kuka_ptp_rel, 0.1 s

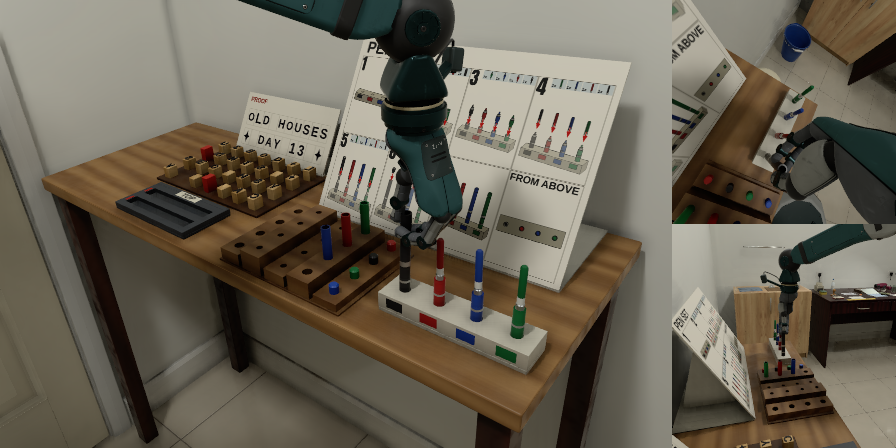R joints 22 52 61 66 62, 657 -202 927, -6 60 -80, 9 -80 -60, 6, tips 13 36 122, 25 59 126, 5 55 124. Torso joints 605. Camera 322 -692 1257, 39 78 -48, 88 -48 -7

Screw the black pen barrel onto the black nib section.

PTP_REL {A1 0.01, A2 0.03, A3 -0.05, A4 0.02, A5 -0.01}
GRIP(17.6)
SET_thumb({thumb_x -1.0, thumb_y -9.0, thumb_z 2.1})
SET_index({index_x 0.0, index_y 7.1, index_z 1.1})
SET_middle({middle_x 0.0, middle_y 8.1, middle_z 2.0})
